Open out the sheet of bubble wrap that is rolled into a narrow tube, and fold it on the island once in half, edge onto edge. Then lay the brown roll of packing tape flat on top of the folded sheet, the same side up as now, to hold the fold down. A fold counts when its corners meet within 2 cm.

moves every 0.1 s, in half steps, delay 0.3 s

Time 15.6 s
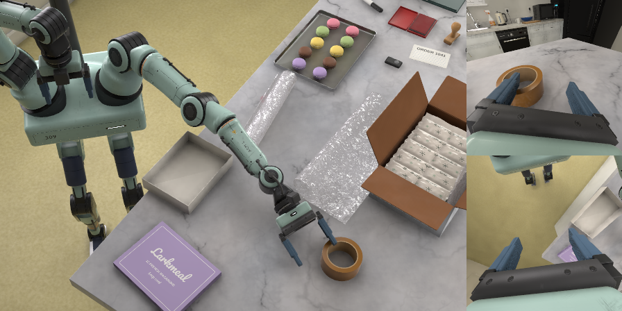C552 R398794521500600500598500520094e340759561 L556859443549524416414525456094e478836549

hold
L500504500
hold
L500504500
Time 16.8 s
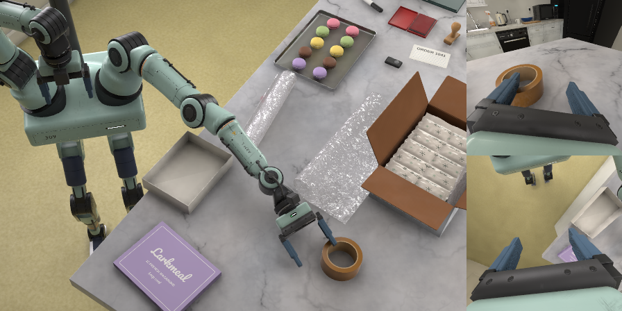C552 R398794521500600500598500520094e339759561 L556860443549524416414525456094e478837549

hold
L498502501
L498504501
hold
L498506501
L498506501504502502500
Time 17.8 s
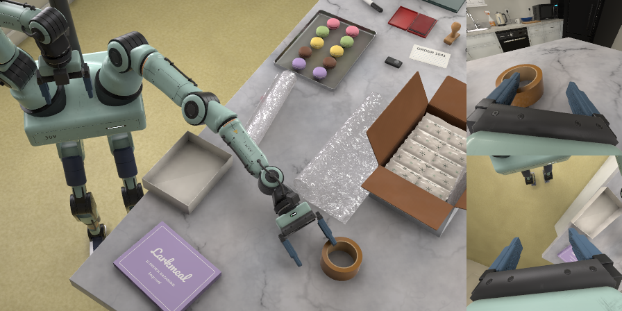C552 R398794521500600500598500520094e339759561 L556860444549524416413526457094e479836549

L495508503510500508500
L493510505510500508500
L493510505510500508500
L493510505510502508500
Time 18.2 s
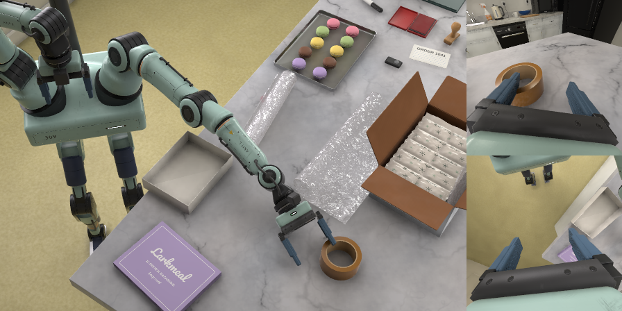C552 R398794521500600500598500520094e339759561 L555860444548530417413526459094e478835548

L493510505507502507500
hold
hold
hold
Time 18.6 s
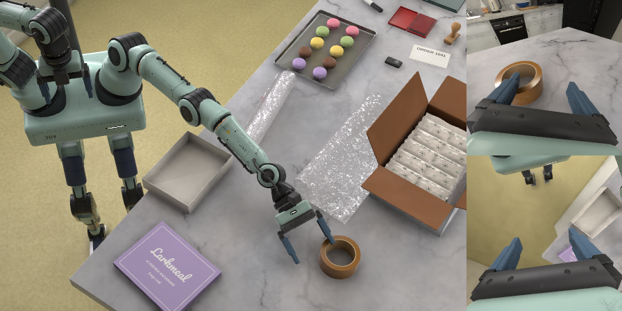C552 R398794521500600500598500520094e339759561 L555860445547536419412525460094e477833548

hold
L494510502505500507500
L491510504508500509500
L485510510516500513500
L480512516524502517500
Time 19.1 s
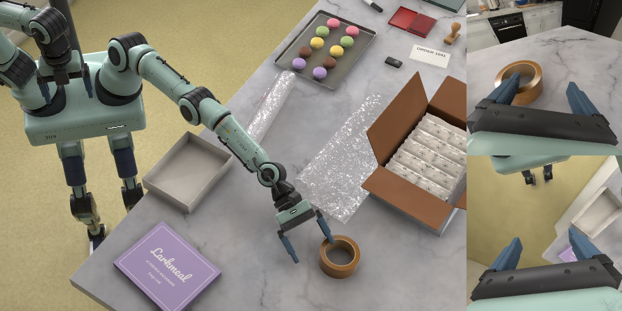C552 R398794521500600500598500520094e339759561 L554860445546537419411525461094e477832548

L475512524528502520500
L470512530530502523500
L461512539529498524500
L453512544527494525500
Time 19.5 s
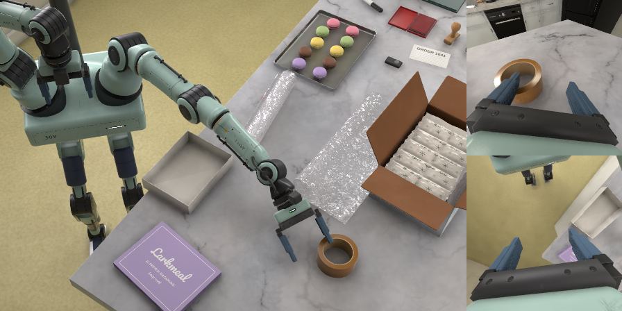C552 R398794521500600500598500520094e339759561 L553860447544544422410524463094e477829547

L445514550527488525500
L441514555524486525500e446406491
L439514559524482525500
L437514563524478527500
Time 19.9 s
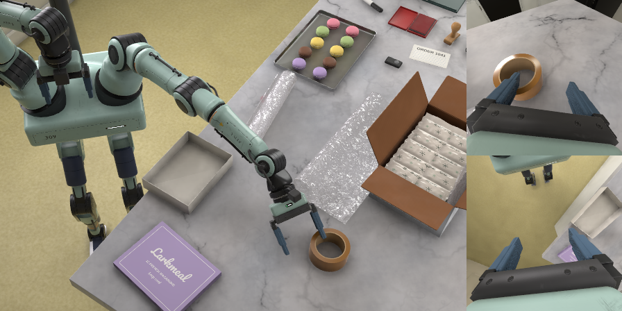C552 R398794521500600500598500520094e339759561 L548860452538560430408519466094e474818547

L432516566525474529500
L428516569525470529500e429444488
L426512573525468529500e426448488
L423508575525466529500
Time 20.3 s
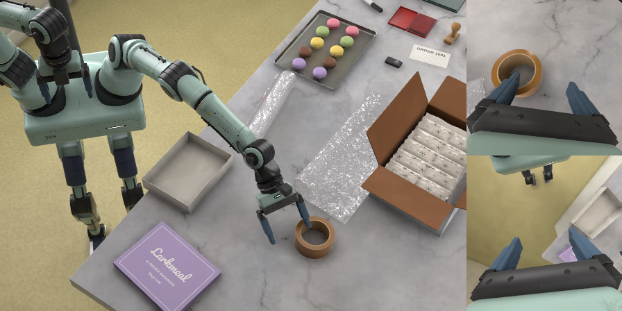C552 R398794521500600500598500520094e340759561 L538860461536573442409513460094e465803546

L421504576525464529500e430464490
L423504575525464529500e431470492
L426502573522464529500e441476495
L432500566521464527500
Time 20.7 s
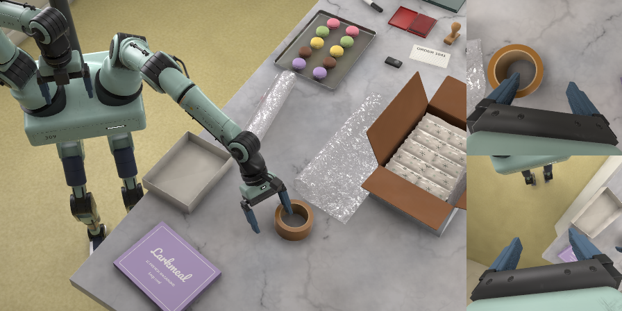C552 R398794521500600500598500520094e340759561 L527862472533585458416506447094e453794544

L442500557517466525500
L454500549514470520500
L467502537510476515500
L478502525508482512500
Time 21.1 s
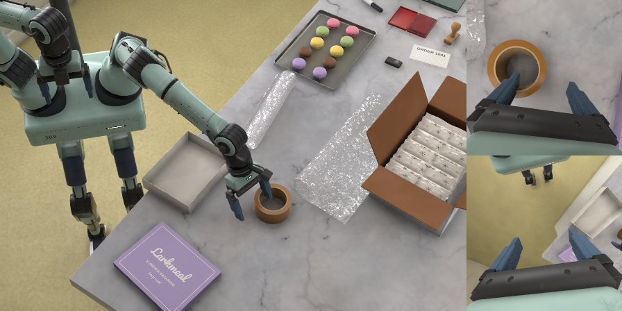C552 R398794521500600500598500520094e339759561 L516863482526593473425502433094e443789543

L487502513
hold
hold
hold
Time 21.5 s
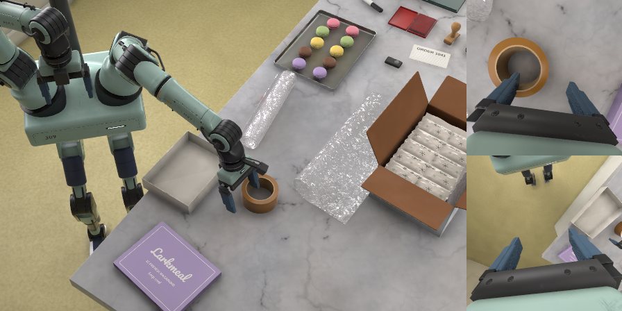C552 R398794521500600500598500520094e339759561 L509863490520597484437500422094e439787543

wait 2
L500488500
L502474499
L503450501
L505432507499500498489
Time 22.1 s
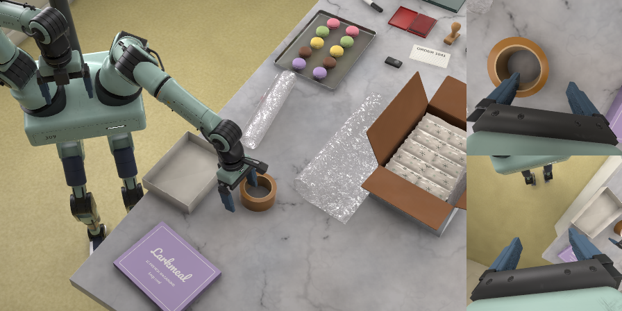C552 R398794521500600500598500520094e339759561 L508863491518597486440500420094e439787543

L504424534495500493500e472460526
L506426566492500488489e451442541
L505436596489500484500e439426559
L507444612488500482491e439422571
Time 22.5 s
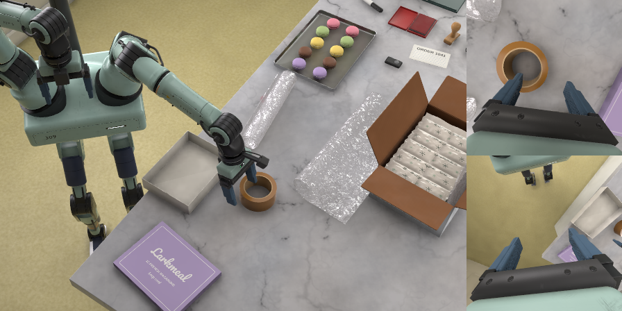C552 R398794521500600500598500520094e339759561 L508855492518597486440500420083e439786545

L507454612488500482500
L505462603490500482497
L503472578493498486500
L501480555496498491500e473474535
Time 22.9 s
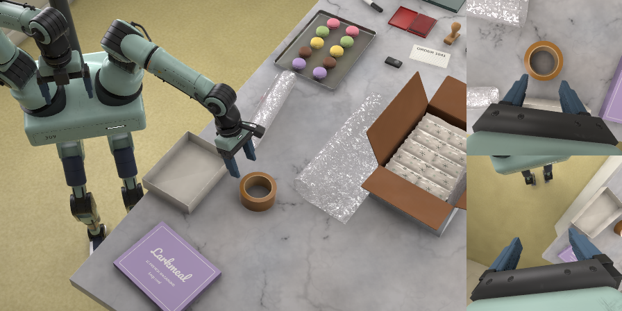C552 R398794521500600500598500520094e340759561 L509845504526595480439500420063e431775553

L502490530e484490516
L502494513499500498500e492498503
hold
L500500500
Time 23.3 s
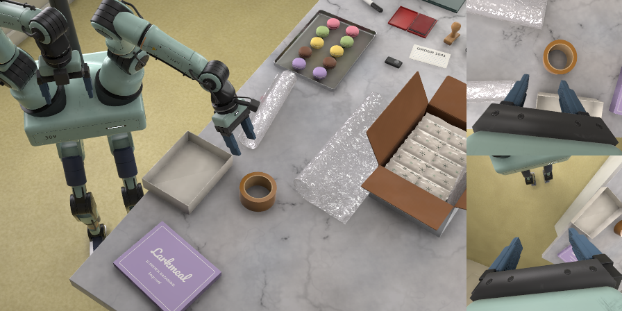C552 R398794521500600500598500520094e340759561 L509840519534591475440501420060e425766563

hold
hold
hold
L499502496498500501500
L496504491497500502500
